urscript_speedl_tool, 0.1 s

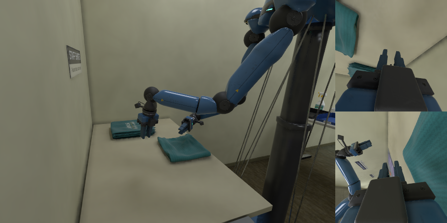R 100 430 1070, -58 25 -78, 8 97 25, 19. L -104 360 823, -16 98 15, -79 -3 -61, 23. Base. Camera 571, 1 27 96, 100 -3 0

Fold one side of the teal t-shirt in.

speedl(in_tool([-0.064, 0.005, -0.003, -0.41, -0.21, -0.26]), a=5) # right
rq_move(192) # right
speedl(in_tool([0.012, -0.055, 0.032, 0.05, -0.03, 0.59]), a=5) # left
rq_move(185) # left
set_base([0.000, 0.000, 0.00])
